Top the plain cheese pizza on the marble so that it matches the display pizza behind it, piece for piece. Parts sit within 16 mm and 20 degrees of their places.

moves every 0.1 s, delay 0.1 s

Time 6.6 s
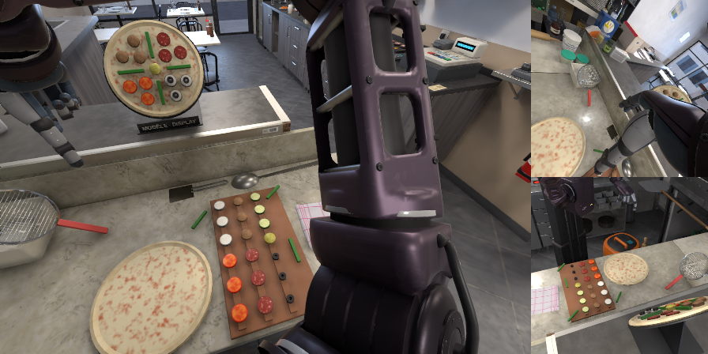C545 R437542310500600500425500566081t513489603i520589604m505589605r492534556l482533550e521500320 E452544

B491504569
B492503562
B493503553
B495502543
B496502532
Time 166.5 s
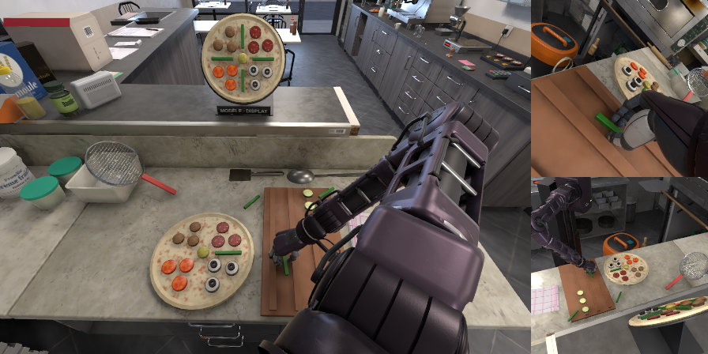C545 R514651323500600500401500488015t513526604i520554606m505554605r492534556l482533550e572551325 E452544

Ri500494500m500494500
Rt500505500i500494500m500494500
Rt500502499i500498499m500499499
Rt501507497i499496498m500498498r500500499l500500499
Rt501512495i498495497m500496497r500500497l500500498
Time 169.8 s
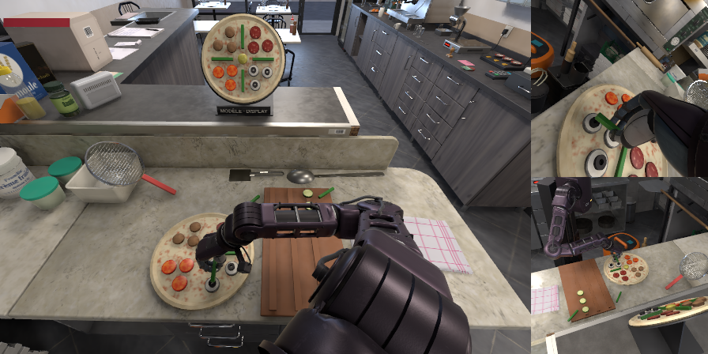C545 R466641314500600500400500499006t512530604i520548605m505549606r491535547l482535543e555601318 E452544

R481520495
R492519498
R498516499
R500512499
R500508499
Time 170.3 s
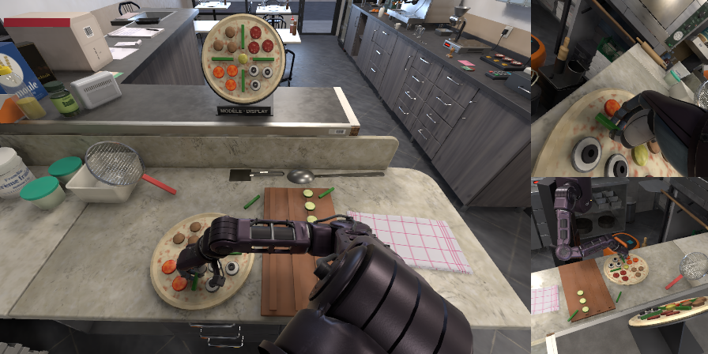C545 R456650312500600499400500503006t512530604i520548605m505549606r491535547l482535543e545610314 E452544

hold
hold
hold
Rt501508498i499495499m500496498
Rt500502499i500499499m500499499
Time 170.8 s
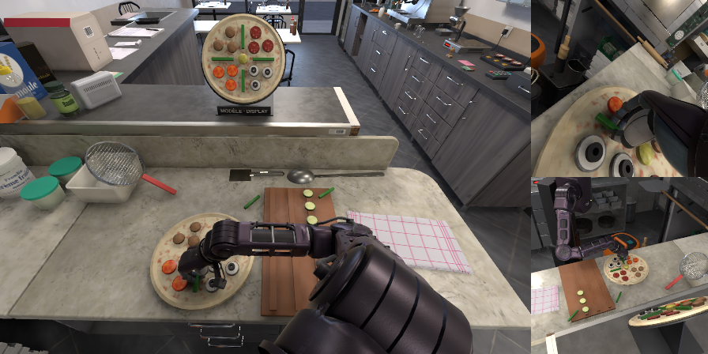C545 R456652312500600499400500502006t512530604i520548605m505549606r491535547l482535543e546610313 E452544

Rt500499500i500501500m500501500
Rt500497500i500504500m500504500
Rt500496500i500505500m500505500
hold
Ri500503500m500503500r500500502l500500501
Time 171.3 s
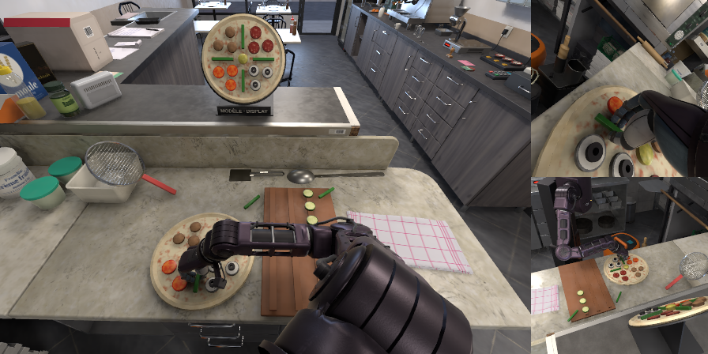C545 R456652312500600499400500503013t512527604i520552605m505553605r491535547l482535543e546610313 E452544

Rr500499503l500498505
R500497499t501499500r500497504
R500485500500501500500r500499505l500499502
R502474506500503500500l501500501
R510472521501507500500r500501503l501500501
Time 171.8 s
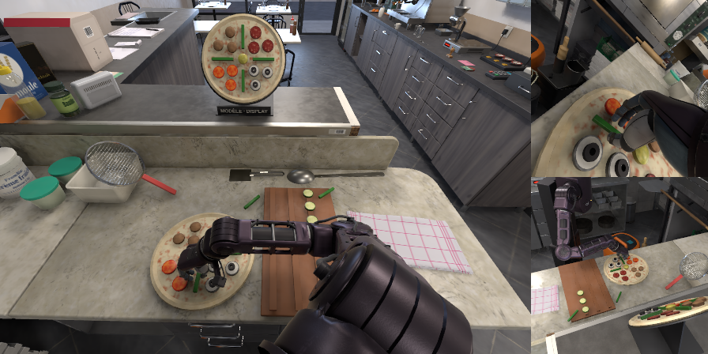C545 R456648312500600500400500503017t513525604i520554605m505555605r491533552l481533547e546610313 E452544

R519478537500511500500r500500502
R524488548500514500500r500500502l500500501
R526495552500514500500l500500502
R527499553500514500500
R526500553500514500500m501500500
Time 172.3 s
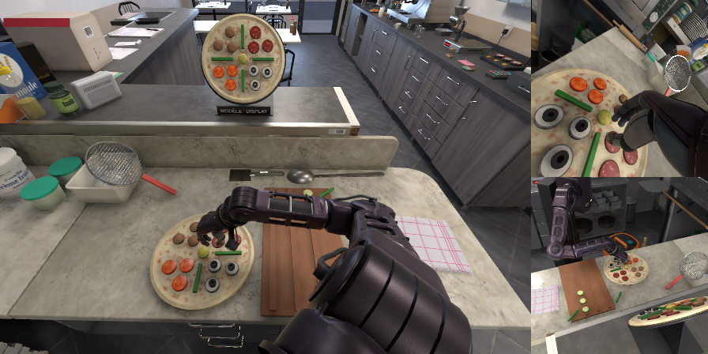C545 R467640334500600499403500524017t513525604i520554605m505555605r492534555l482533549e554600319 E452544

R526499553500514500500
R526500552501513499500
R526501553501514499500
R525503551501514500500
R524506548501514500500
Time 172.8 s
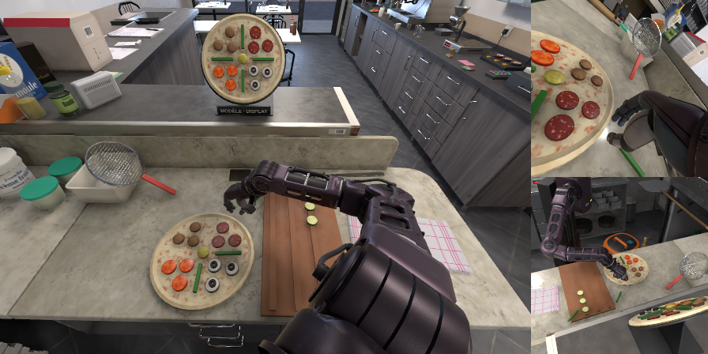C545 R480641361500600499412500547017t513525604i520554605m506555605r491534556l482533550e560591322 E452544

R520508541501513500500
R516509532500514500500
R511509522500513500500
R505506511501508499500
R501502503
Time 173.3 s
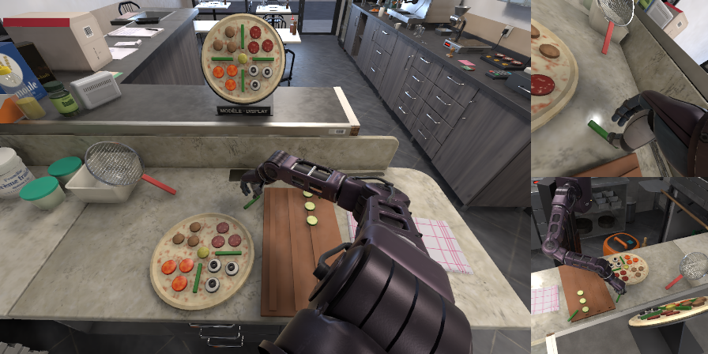C545 R489645379499600499424500566017t513525604i520554605m506555605r491534556l482533550e559591322 E452544

hold
R500499498500500500500
hold
R499500499t500498500i500502500m500501500
R499505499t500495500i500504500m500504500
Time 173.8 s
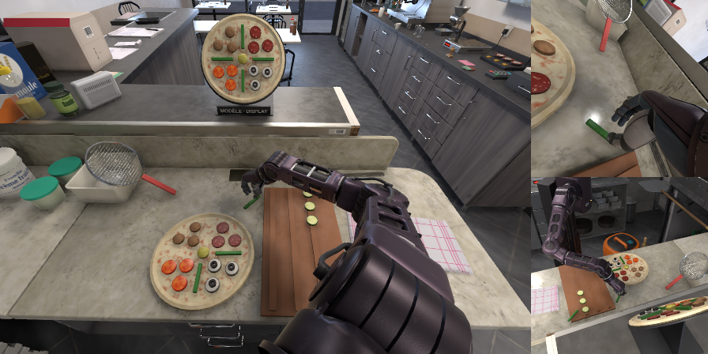C545 R489645379500600500425500566017t513525604i520554605m506555605r491534556l482533550e558592322 E452544

R499513499
R500517499500499500500
R499516499
R500512499
R500509499501499500500
